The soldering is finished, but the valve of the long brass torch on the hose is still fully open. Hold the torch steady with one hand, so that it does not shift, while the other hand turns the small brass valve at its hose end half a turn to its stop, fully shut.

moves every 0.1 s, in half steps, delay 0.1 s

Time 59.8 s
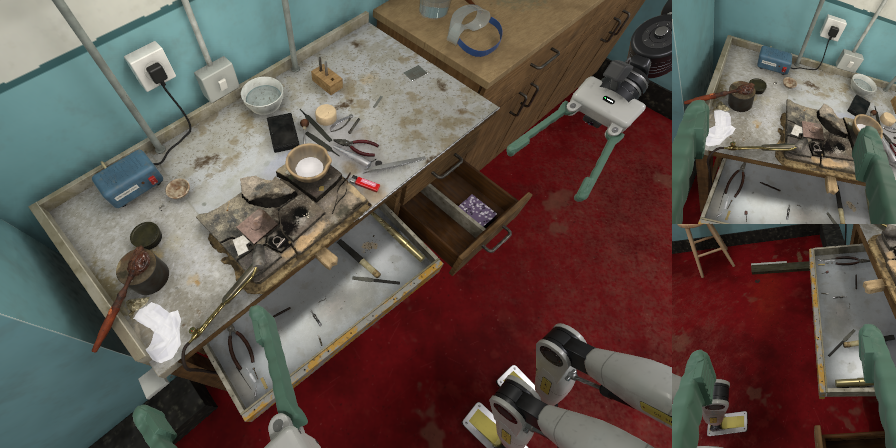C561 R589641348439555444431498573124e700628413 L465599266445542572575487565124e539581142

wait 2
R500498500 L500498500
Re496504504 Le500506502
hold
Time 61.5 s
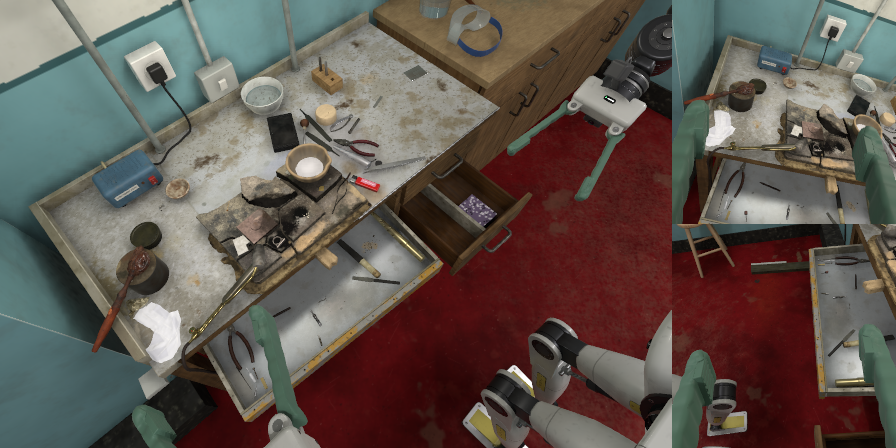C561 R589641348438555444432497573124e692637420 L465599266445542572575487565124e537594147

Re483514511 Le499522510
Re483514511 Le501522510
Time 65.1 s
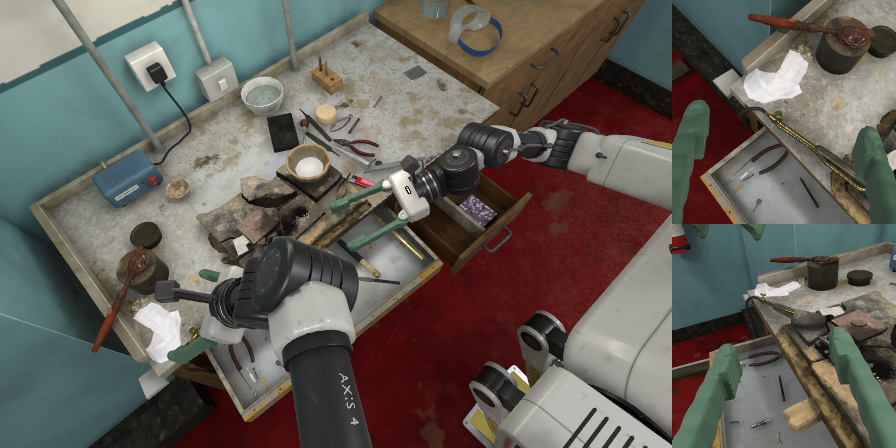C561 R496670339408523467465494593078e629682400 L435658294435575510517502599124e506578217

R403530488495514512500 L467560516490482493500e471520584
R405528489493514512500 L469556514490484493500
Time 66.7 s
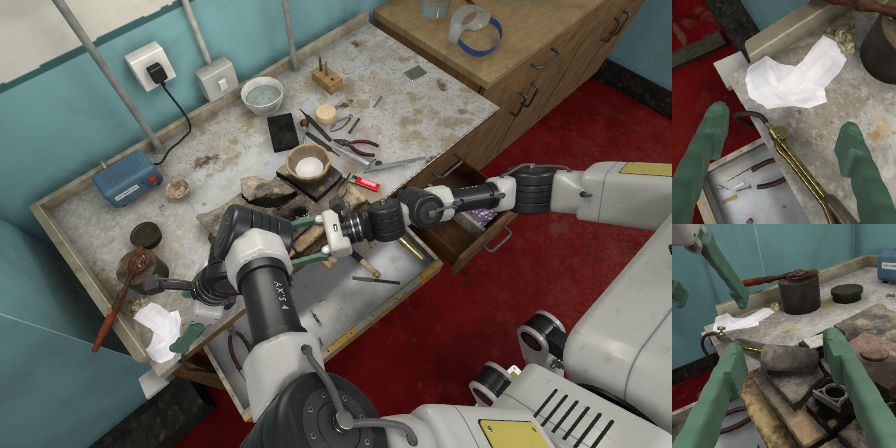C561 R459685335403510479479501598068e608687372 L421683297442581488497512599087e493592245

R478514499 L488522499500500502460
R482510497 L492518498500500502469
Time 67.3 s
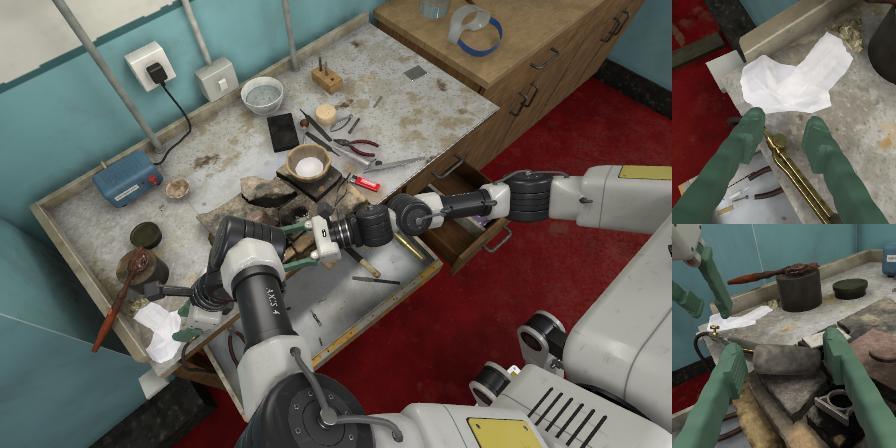C561 R453688334403510479479502598068e604684366 L418689296441580488497512599034e490597246

hold
R500500500500502498480 L498510498500500498492
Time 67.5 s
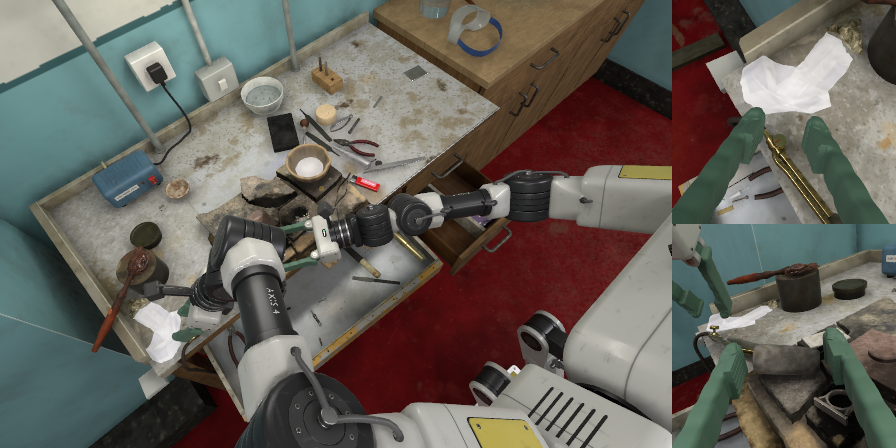C561 R453688334403510479479502598068e604684366 L418688297441580488497512599034e490596246

L496520496
R500500500500500500500 L494524496
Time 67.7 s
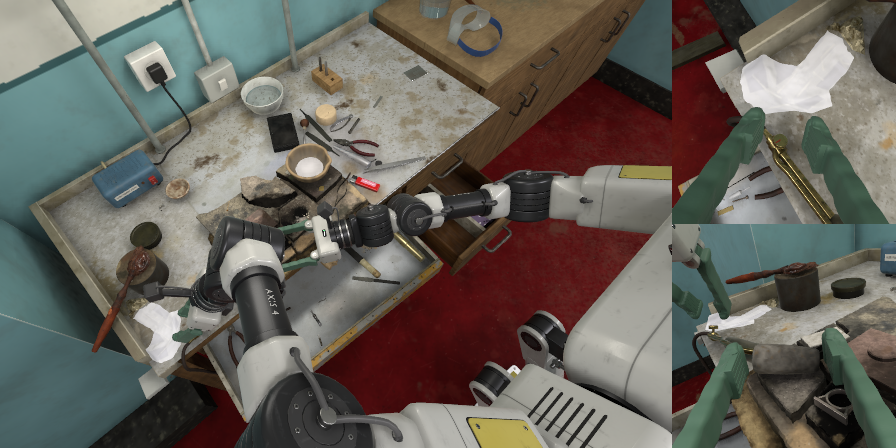C561 R453688334403511480480502598061e604684366 L418690296442581488497512599034e490597246

L496524498
L498520498
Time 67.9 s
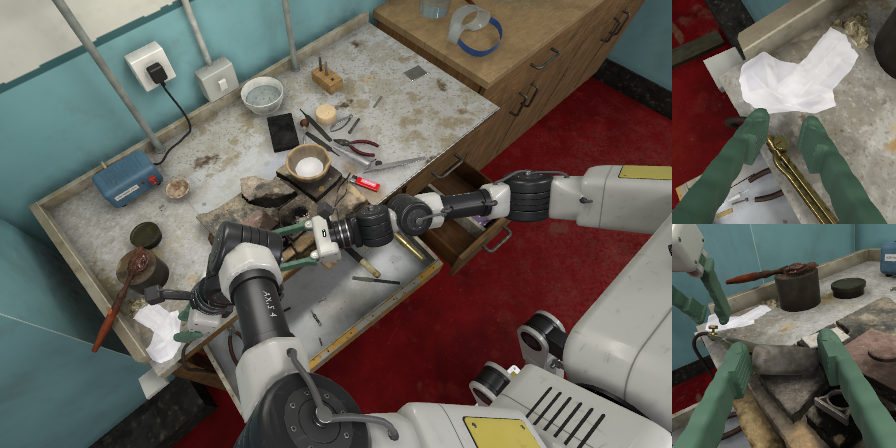C561 R453688334403510480480502598058e604684366 L417693296442581488497512599026e489599246

L500516498
hold
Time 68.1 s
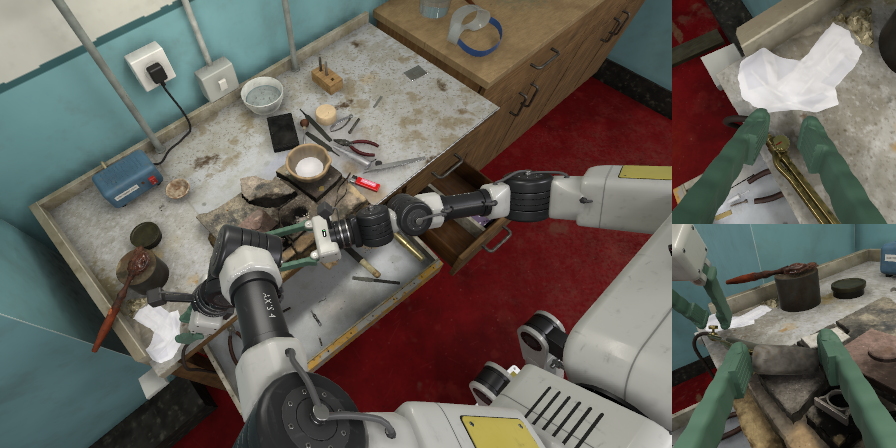C561 R453688334403510480480502598058e604684366 L417695296442581488497512599026e489599246

hold
hold
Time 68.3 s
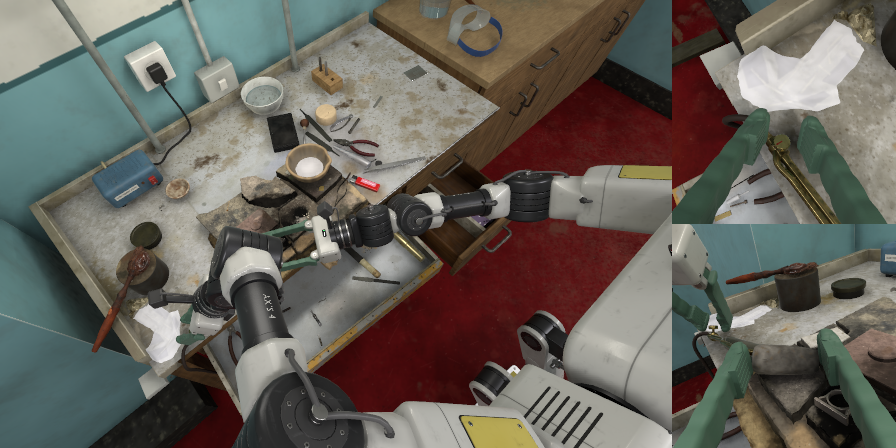C561 R453688334403510480480502598058e604684366 L417695296442581488497512599026e489600246

L498500500498502500482e496506498
L498502500498504500500e493512490
L500502500506514498500e487518451
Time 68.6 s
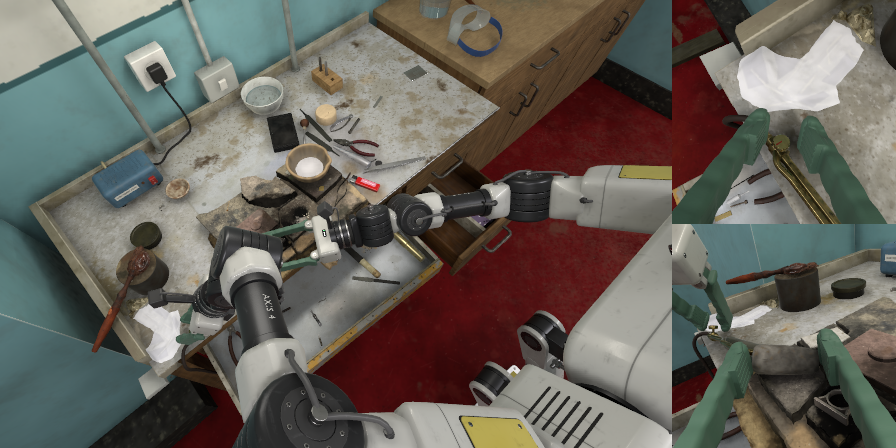C561 R453688334403510480480502598058e604684365 L417695296442581488498513599025e488600246

L500502502512528497500
L500500502516534495500
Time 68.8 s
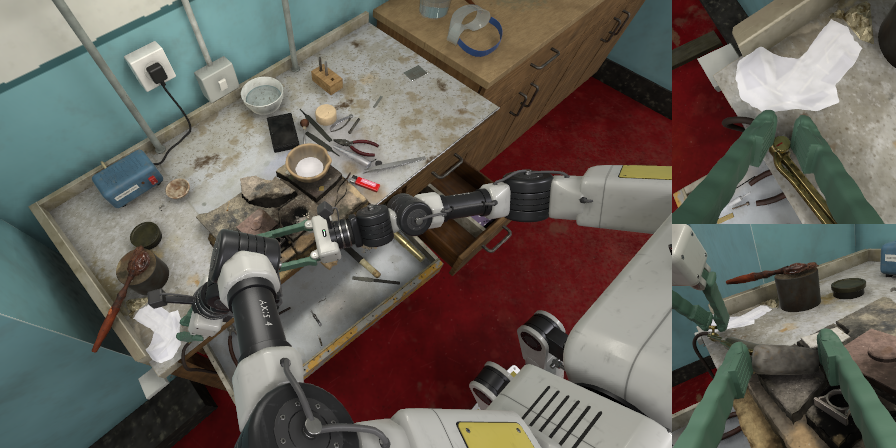C561 R453688334403510480480502598058e604684365 L417695296442581492502511599013e487602241

R500502500 L500500502516534495500
L500500504516534495494
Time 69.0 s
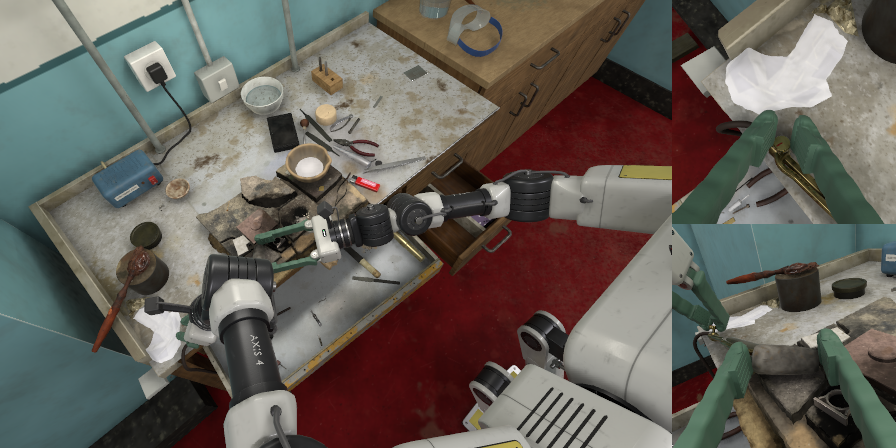C561 R453688334403510480480502598058e604684366 L417695296443582504515505599013e486604230

L500500504516534495500
L500500504516534497500
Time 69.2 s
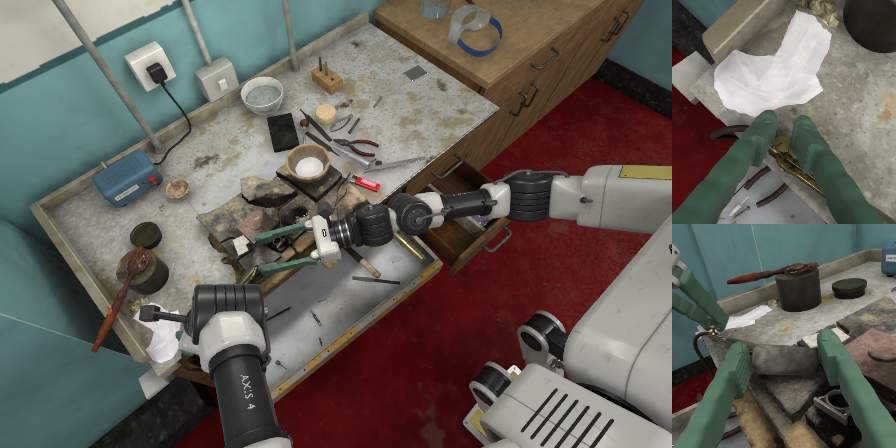C561 R453688334403510480480502598058e604684366 L417695296446583516528499596013e486607220

L502500502516534497500
L502500502516534495500
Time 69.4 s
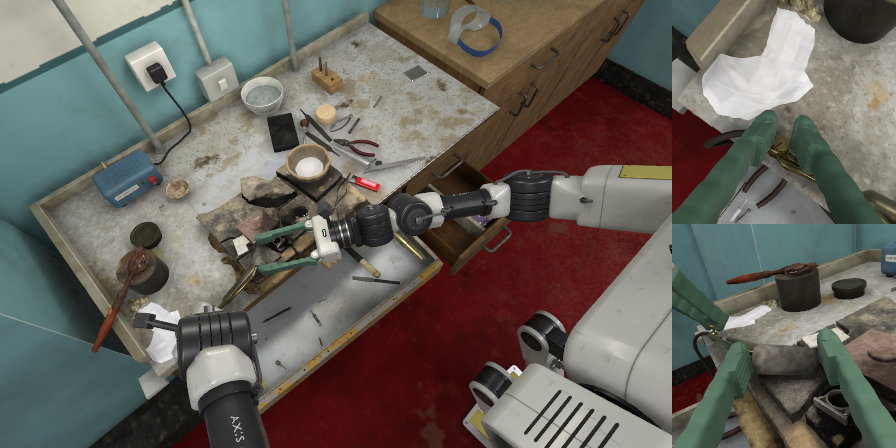C561 R453688334403510480480501598058e604684366 L417695297450582528540493591013e487611211

L502500502516534495500
L502500502516534497500
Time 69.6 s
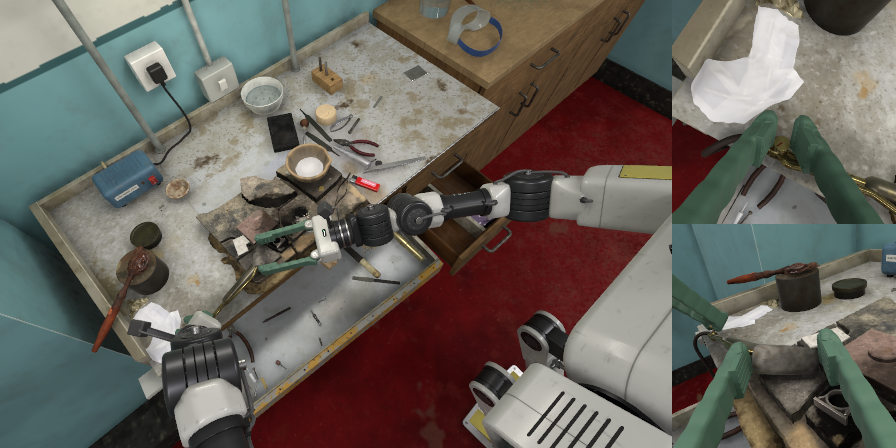C561 R453688334403510479479501598058e604684366 L417695297456581540552486585013e487616203

L502500502516534497500
L502500502514534497500
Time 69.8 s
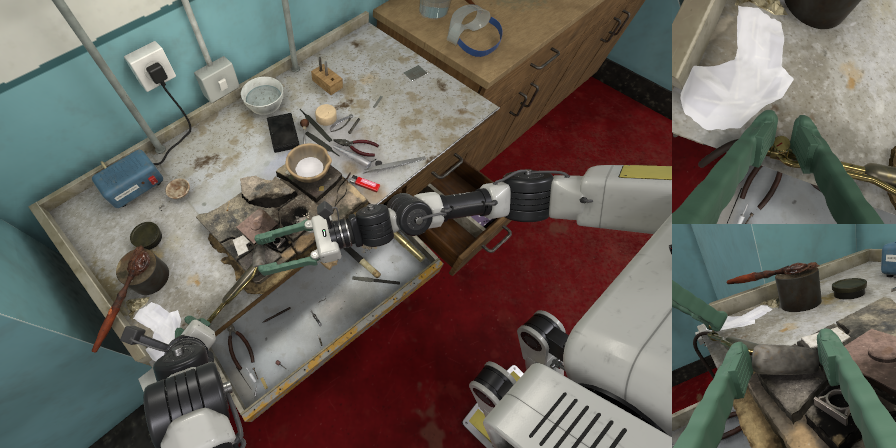C561 R453688334403510480480501598058e604684366 L418695297463579550562481576013e488620198

L502500502514534497500
L502500502516534497500
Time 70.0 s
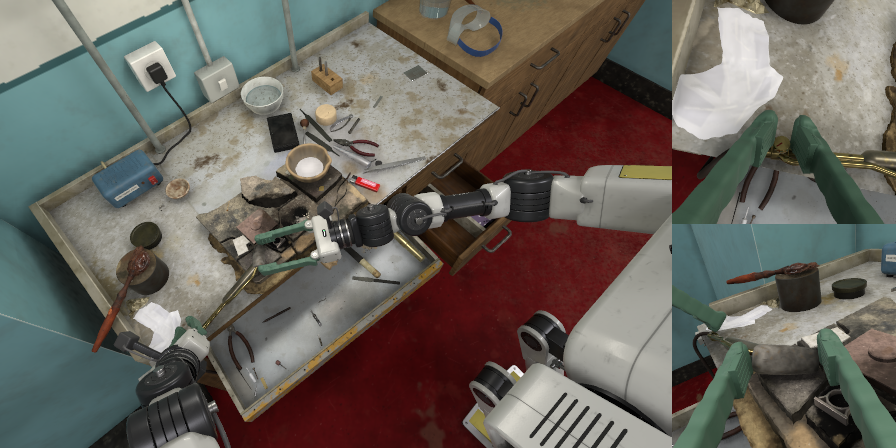C561 R453688334403510480480501598058e604684366 L418695298472576559571475566013e489623196

L502500502516532497500
L502500502514532497500
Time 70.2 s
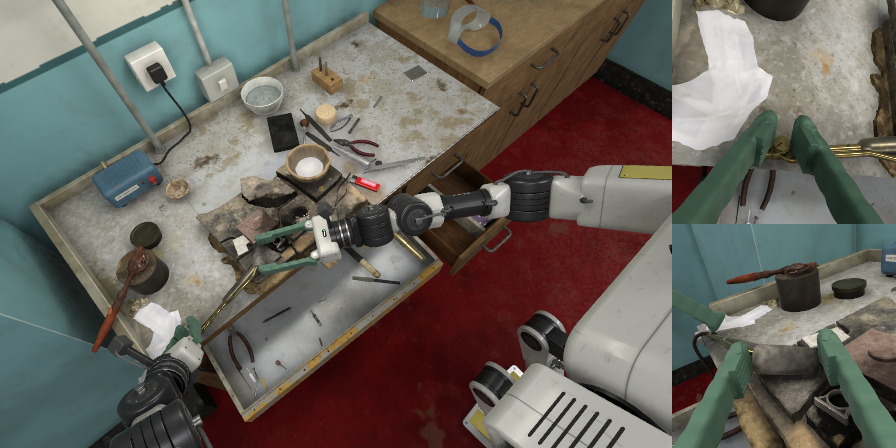C561 R453688334403510480480501598058e604684365 L418695298482572567579470554013e488625195

L502500502514532497500
L502500500514534497500
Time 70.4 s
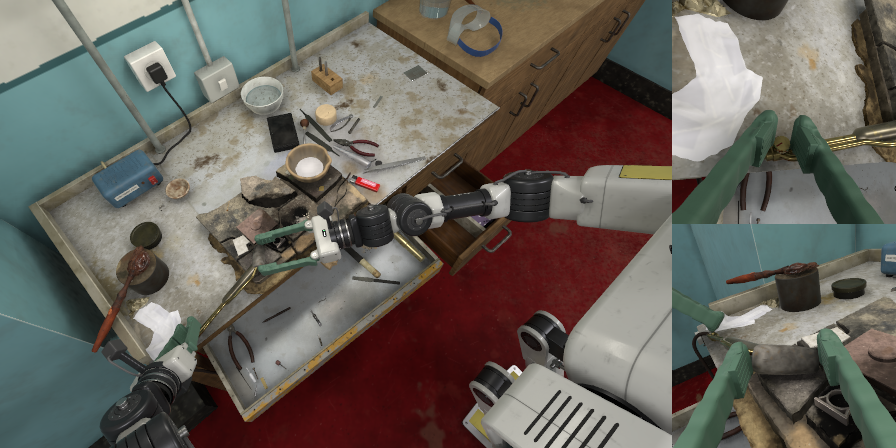C561 R453688334403510480480501598058e604684365 L418695298492568573584466541013e487626197

L502498502514534497500
L502500502514532497500
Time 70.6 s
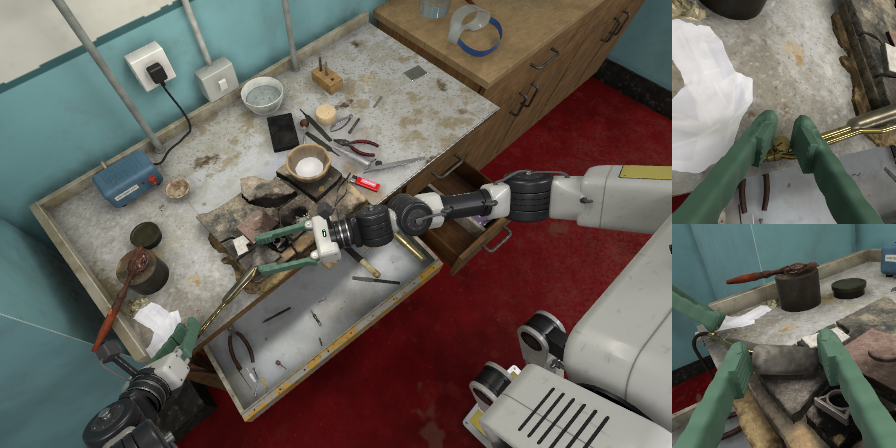C561 R453688334403510480480501598058e604684365 L419695298503564577588462528013e486627201

L502500502516532497500
L502500500514530497500
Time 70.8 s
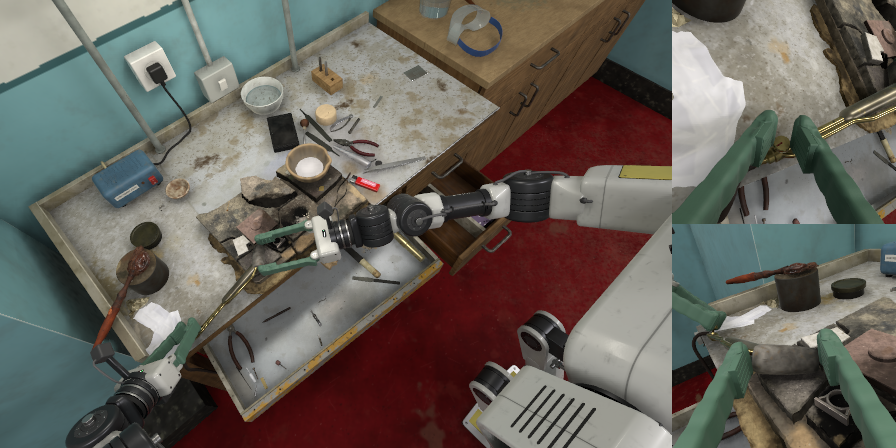C561 R453688334403510480480501598058e604684365 L419694298514559579590460514013e483628206

R500500500 L502500500512528497500
L502500500510520499500
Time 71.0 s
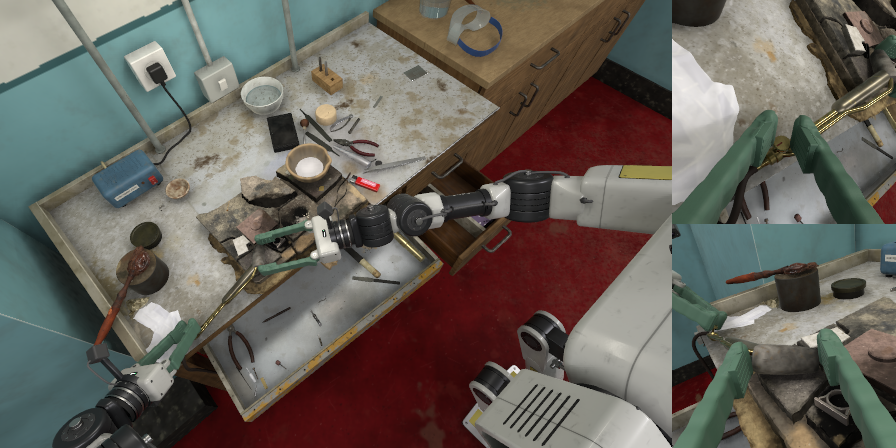C561 R453688334403510480480501598058e604684365 L419694298525554580591458501013e481632212

hold
hold
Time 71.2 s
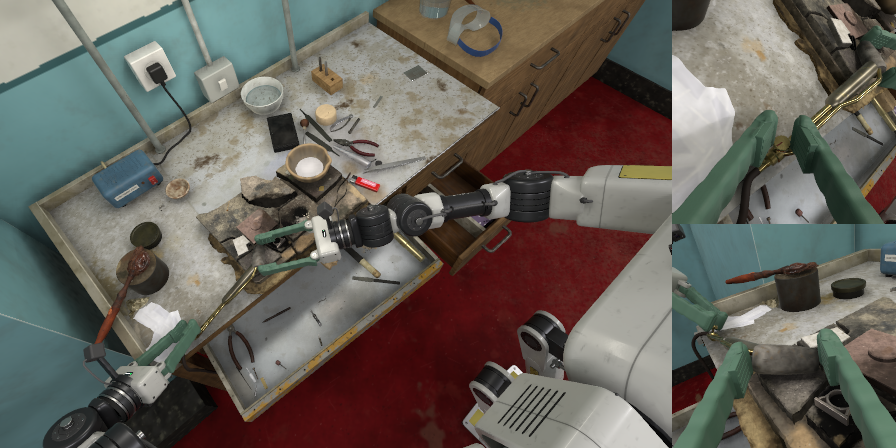C561 R453688334403511480480501598058e604684365 L420694298532551580590457491013e479637217

L500500500500500500500
hold
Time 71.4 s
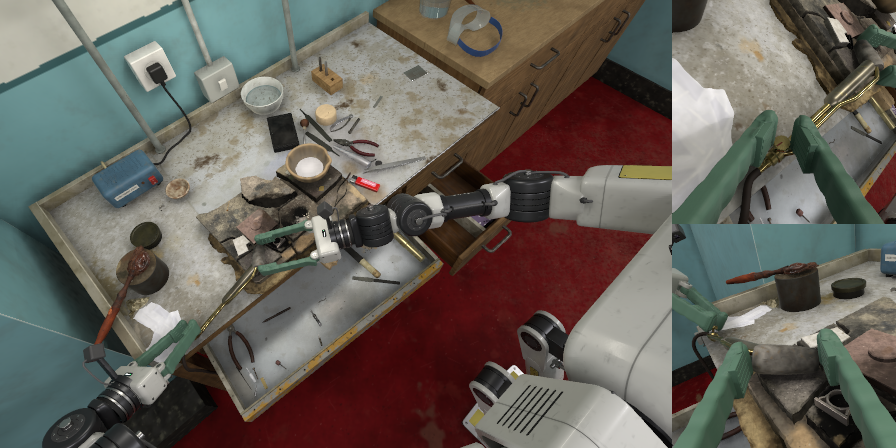C561 R453688334403510480480502598058e604684365 L420694298532551580590458491013e479637217

hold
L498500500500500500515
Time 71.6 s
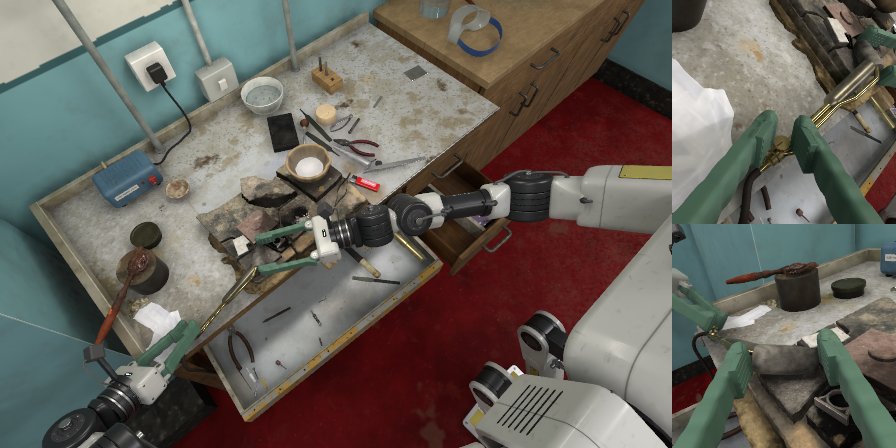C561 R453688334403511480480502598058e604684365 L420694298533551580590457490013e479637217

L498500500500500500510
hold
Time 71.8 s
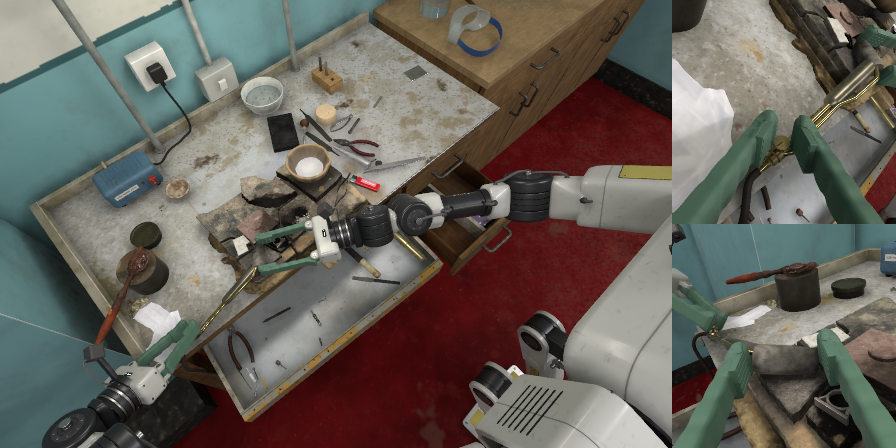C561 R453688334403510480480502598058e604684365 L420694298533551580590458490013e479637218

L500500500
hold
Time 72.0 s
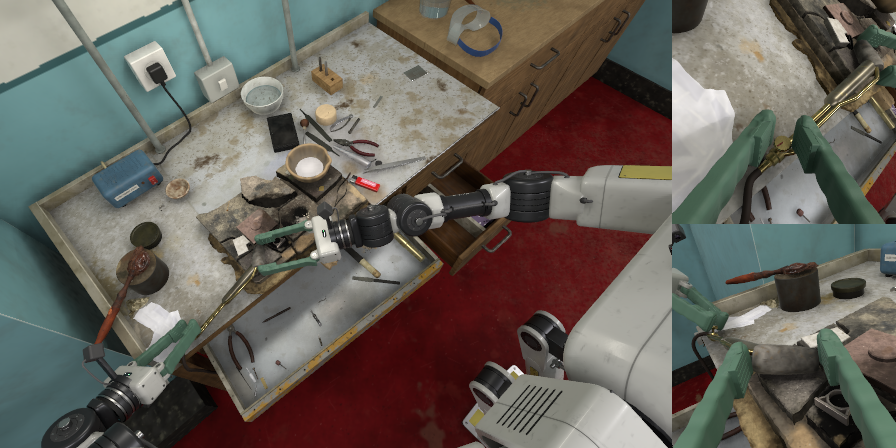C561 R453688334403510480480502598058e604684365 L419694298533551580590458490021e479637218

hold
hold
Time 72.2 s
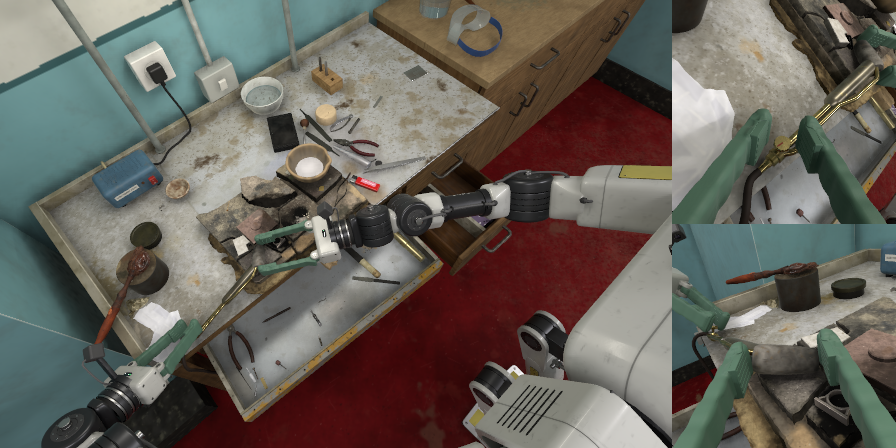C561 R453688334403510480480502598058e604684365 L419694298533551580590458490023e479637218

hold
L500500502498494500500
L498500502492482502500
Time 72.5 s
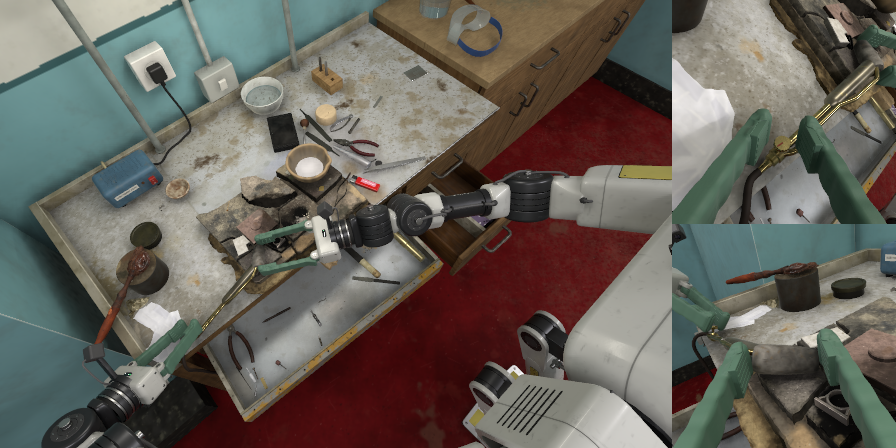C561 R453688334403510480480502598058e604684365 L419694298532551580590457491023e479637218

L496498500488472503500
L496500498484466505500e522466439
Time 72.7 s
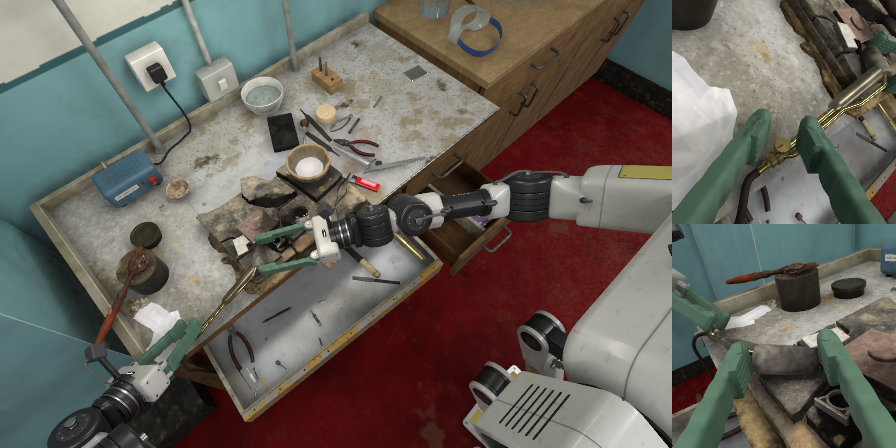C561 R453688334403510480480502598058e604684365 L419694299525554581591458500023e480634214

L496504498480460505500
L498504496476454507500
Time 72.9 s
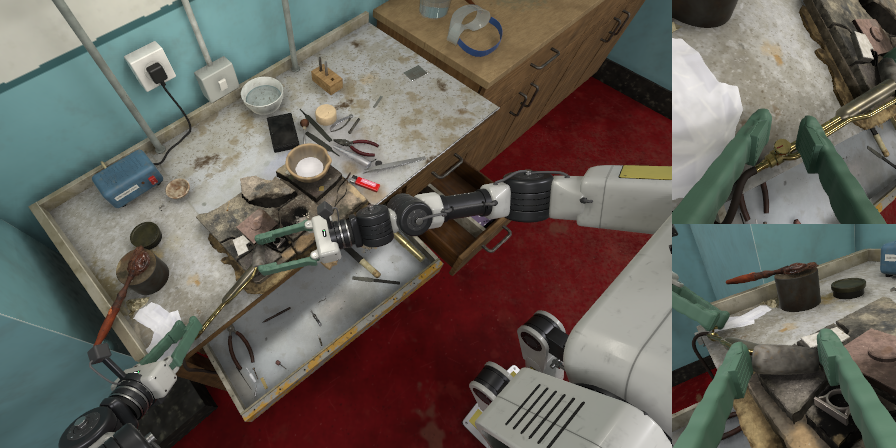C561 R453688334403510480480502598058e604684365 L419694299513559580590460515023e483630207

L498502496476452507500
L496502498476450507500
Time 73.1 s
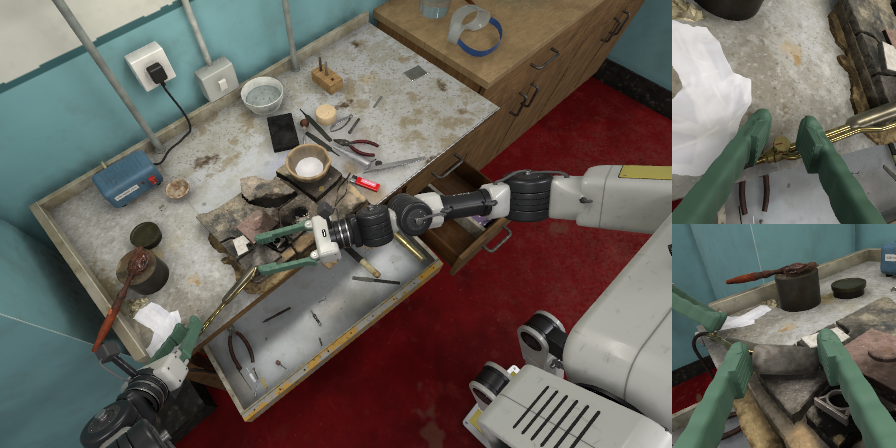C561 R453688334403510480480502598058e604684366 L419695298494567574585465539023e487628197

L494504498474446506500
L492502498471442508500
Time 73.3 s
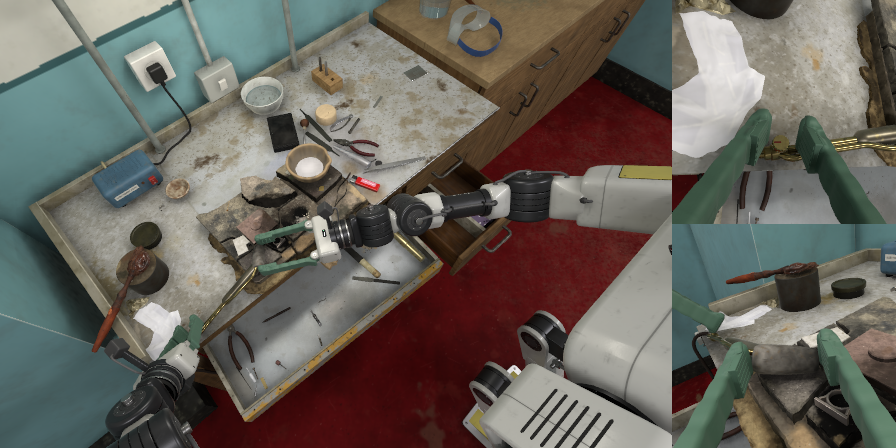C561 R453688334403510480480502598058e604684365 L418695298482572567579470553023e488628195

L492500496469438508500e492458540
L494500494469436508500
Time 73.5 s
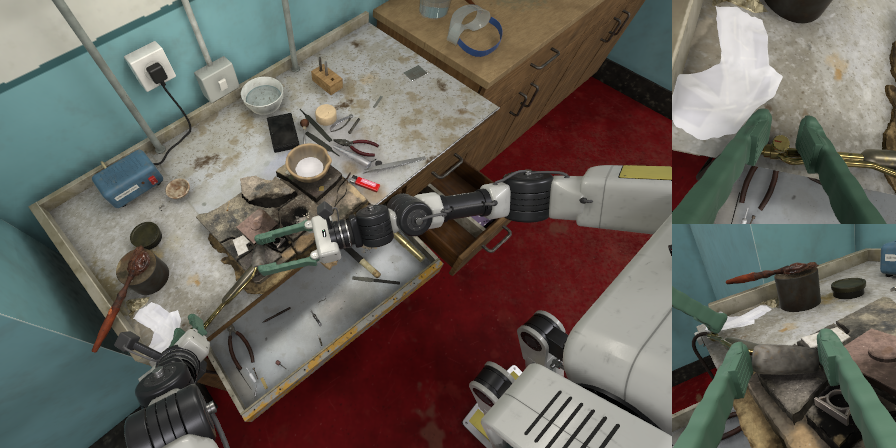C561 R453688334403510480480502598058e604684366 L418696297467578553565478572023e488626195

L496500496469436508500
L496500498471440508500
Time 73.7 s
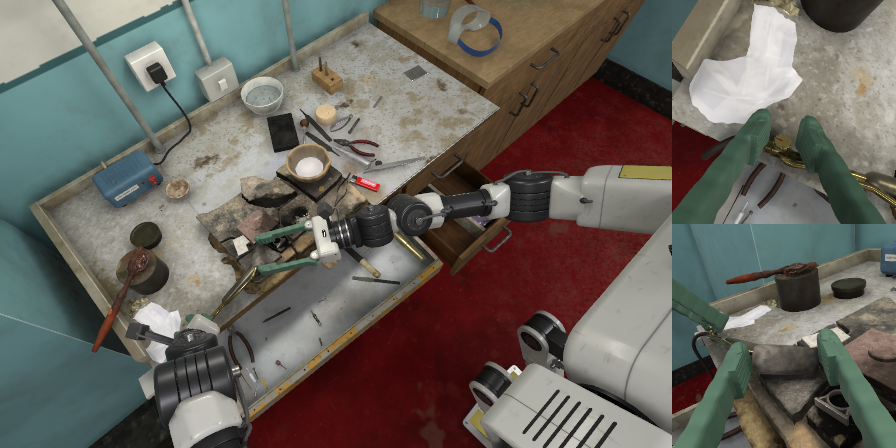C561 R453688334403510480480502598058e604684365 L417695296454581535546489588023e487620202

L498500498473446508500
L496502496476452507500
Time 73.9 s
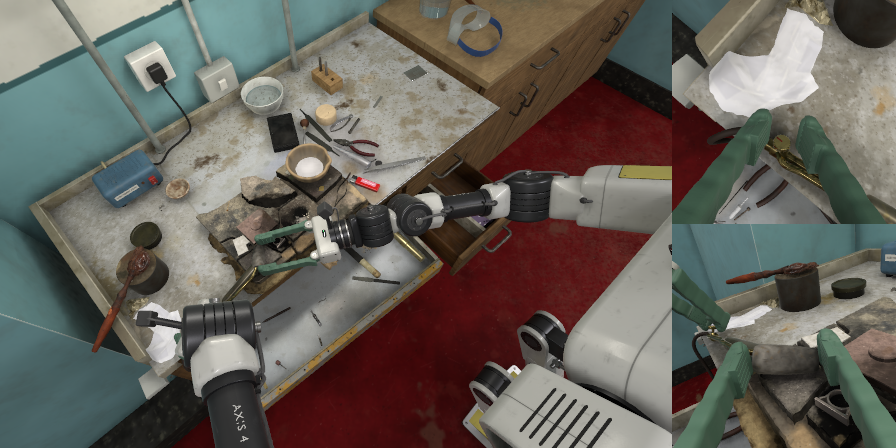C561 R453688334403510480480502598058e604684365 L417695296445582516527499596023e485612215

L498502498482464503500
hold
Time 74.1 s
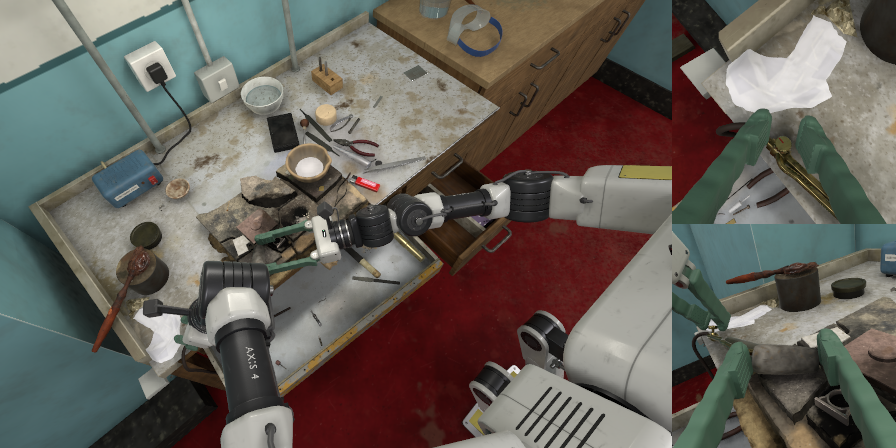C561 R453688334403510480480502598058e604684365 L417695295442582500510507599023e485606229

hold
hold
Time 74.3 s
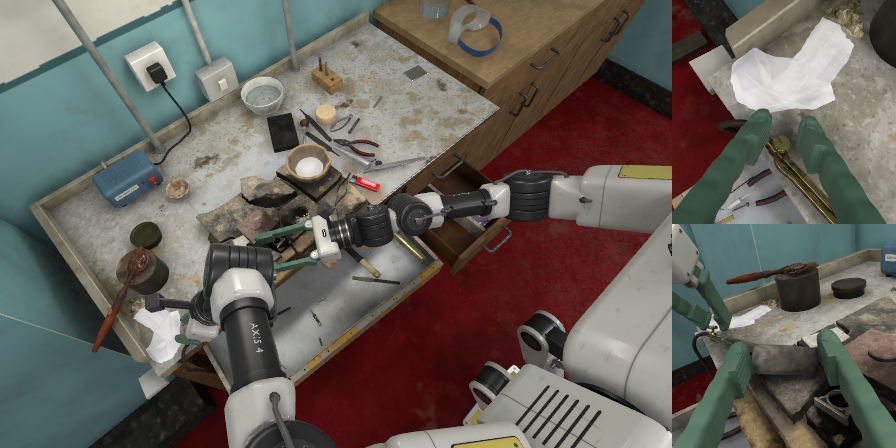C561 R453688334403510480480502598058e604684365 L417695296442582496506509599023e486605236

R500500500
L500500502500500500485
